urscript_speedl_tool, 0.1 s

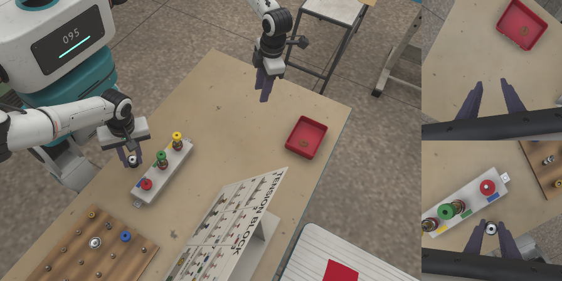R -205 870 514, 0 100 0, -95 0 -33, 31. L 187 786 725, 0 100 0, 21 0 -98, 44. Base. Camera 915, 3 83 56, 100 -3 0

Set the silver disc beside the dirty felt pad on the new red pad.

speedl(in_tool([0.000, 0.000, -0.020, 0.00, 0.00, -0.09]), a=5) # right
rq_move(204) # right
speedl(in_tool([0.000, 0.000, 0.000, 0.00, 0.00, 0.00]), a=5) # left
rq_move(168) # left
set_base([0.000, 0.000, 0.00])
